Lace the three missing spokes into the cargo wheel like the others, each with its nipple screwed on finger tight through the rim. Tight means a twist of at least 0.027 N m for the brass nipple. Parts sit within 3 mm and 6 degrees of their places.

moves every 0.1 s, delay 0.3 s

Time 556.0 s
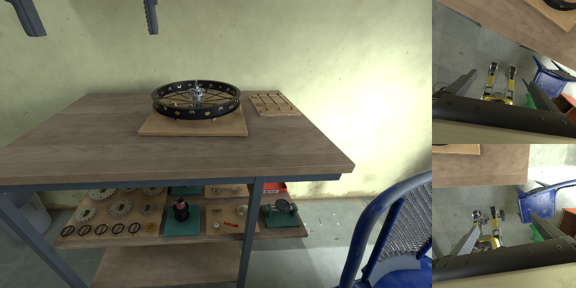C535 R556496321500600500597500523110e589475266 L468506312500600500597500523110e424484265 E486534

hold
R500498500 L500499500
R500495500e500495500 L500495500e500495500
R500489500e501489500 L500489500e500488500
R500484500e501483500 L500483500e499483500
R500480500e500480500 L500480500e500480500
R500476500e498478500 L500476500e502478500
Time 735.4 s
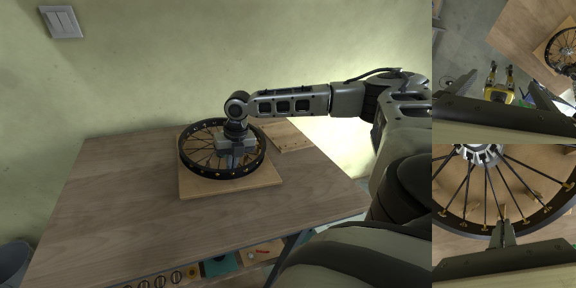C540 R513612353486599492597515520004e584540326 L435504290500600500578500562110e414482230 E461539

R500502500503502485500
R500502499506504467500
R502501500509506456500e459503530
R503501502510508449500
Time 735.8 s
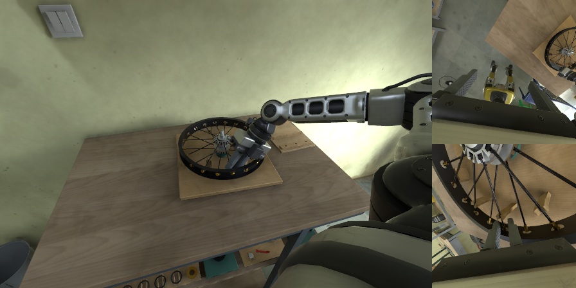C540 R513612352449585483581553523012e593539319 L435504290500600500578500562110e415482230 E461539

R504500503512509446500
R503498502511508451500
R501497500508505462488e432505515
R501499499503502484500e470498505
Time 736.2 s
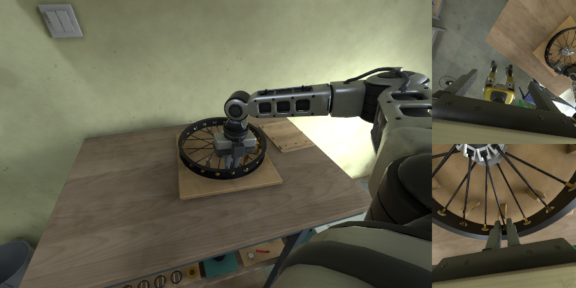C540 R513612352505600495598496518012e576540330 L435504290500600500578500562110e415482230 E461539

R500500499498499509500e515494498
R498502499493495531500e552493490
R497503498490492546500e578494477
R497502498489492553500
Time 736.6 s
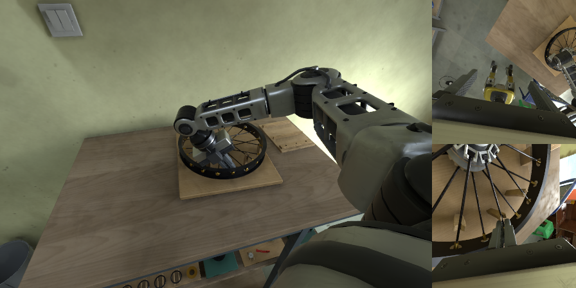C540 R515611353556583503583444507004e552541338 L435504290500600500578500562110e415482230 E461539

R497501497489492552500
R497500497490493546500
R498499497492494537500
R499499498495496526500
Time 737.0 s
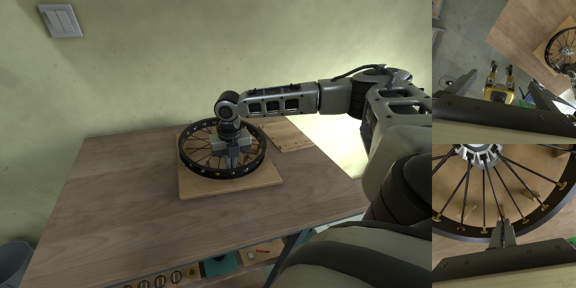C540 R513612353498600495598503519004e579539329 L435504290500600500578500562110e415482230 E461539

R500500499498498513500
hold
hold
R500501498501501489515
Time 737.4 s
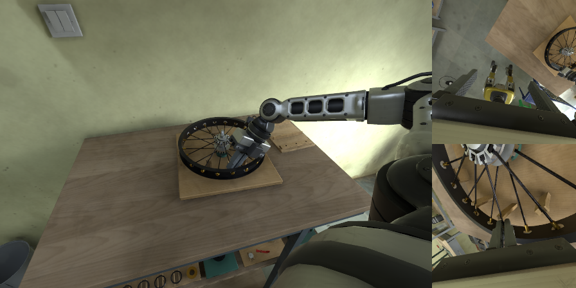C540 R512611352446583483579556524004e593538318 L435504290500600500578500562110e415482229 E461539

R501502498504503476508
R501502499507505465500
R502502500508507457500e459502530
R502502501510508451500e438502537
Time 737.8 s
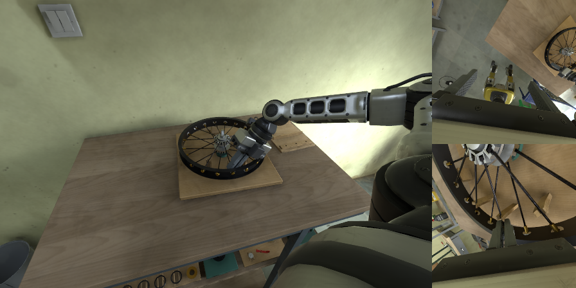C540 R512611352449584483581554524016e593538318 L435504290500600500578500562110e415482230 E461539

R502500502511508446500e419504537
R502498503510507451500e419506527
R501496502509506462488
R501497500504502484500
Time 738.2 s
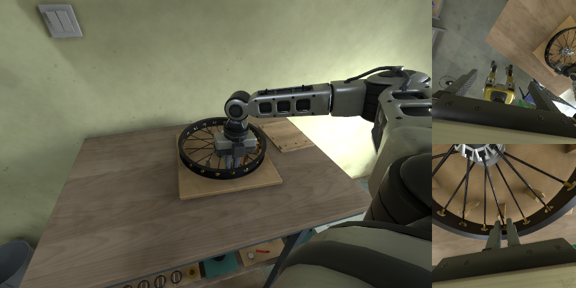C540 R513612352505600495598496518012e577540330 L435504290500600500578500562110e415482230 E461539

R498499500498498509500
R497501499493495531500
R497501498490493546500
R496501497489492551500
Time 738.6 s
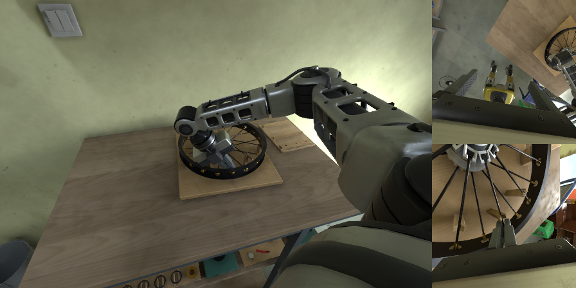C540 R515611353555584503583445507004e552541338 L435504290500600500578500562110e415482229 E461539

R496500497490492550500
R497499497491493545500
R498499498492495537500
R500499499495497524514
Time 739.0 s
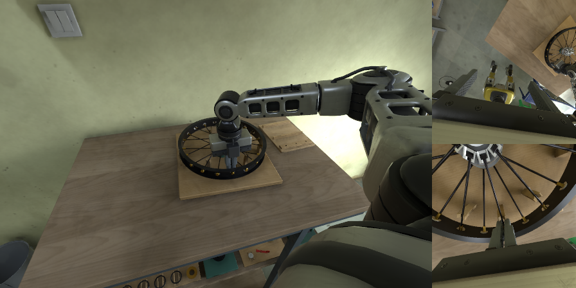C540 R513612352498600494598503519004e579540328 L435504290500600500578500562110e415482230 E461539

R500500499500500500508
R501502499503503478500
R500502499506505464500e472501523
R502502500508507456500e455502532
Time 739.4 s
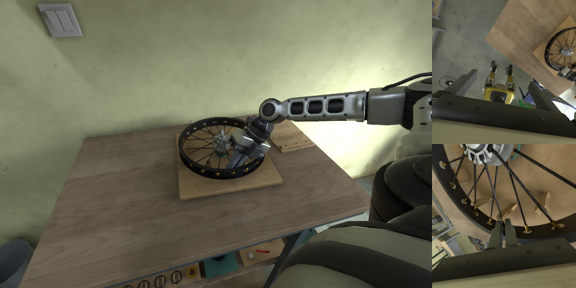C540 R512611352448584484580555524019e593538318 L435504290500600500578500562110e415482230 E461539

R503501501510508449500e436504537
R504500502511508446500e419506535
R503498501510507453500e422506524
R502497501508505464488e439507512
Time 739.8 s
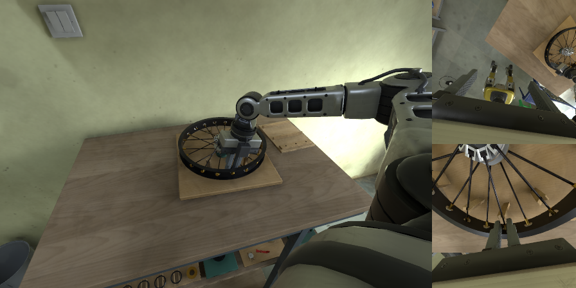C540 R513611352489599492597512520012e583539327 L435504290500600500578500562110e415482230 E461539

R501499500503502488500e478502504
R499502500498498513500
R499503500493494535500
R497503499489492549500
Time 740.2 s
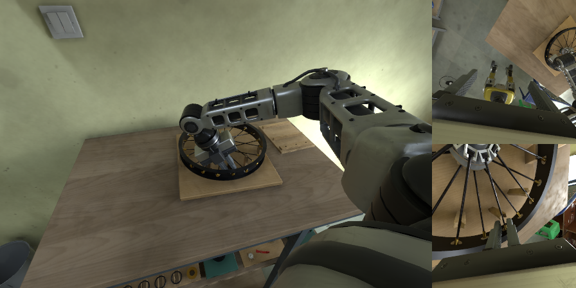C540 R514612352553584503584447508005e553543338 L435505290500600500578500562110e415483229 E461539

R496503498489492552500
R496502498490492551500
R496501498491493545500
R496501498493494535500
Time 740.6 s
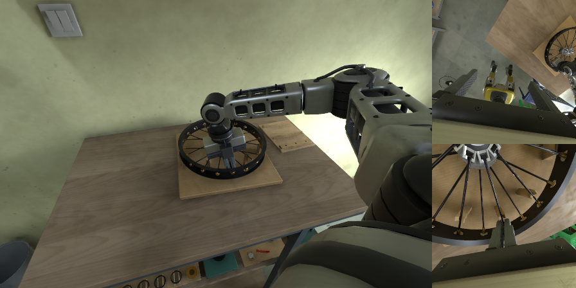C540 R514611352513599497598487517004e573540332 L435504290500600500578500562110e415482230 E461539

R497501499497497517515
R498502500502501493508
R500502500505504473500
R502501500508506459500e466501526
